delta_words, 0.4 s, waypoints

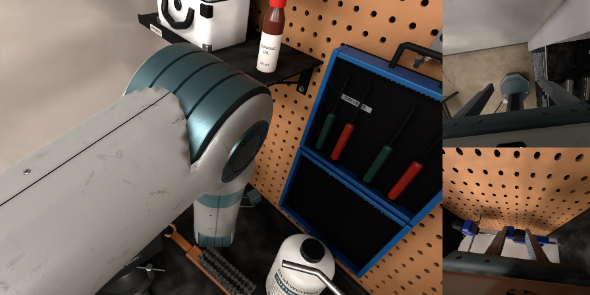R 7 445 526, -2 -8 100, -6 100 8, 47. L -675 244 115, 0 100 0, 78 0 63, 128. Camera 667, 4 69 73, 100 -5 0

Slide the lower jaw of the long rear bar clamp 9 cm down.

R right 1 down 58 near 2 tipnear 2 tipright 1 close 10 L right 1 away 1
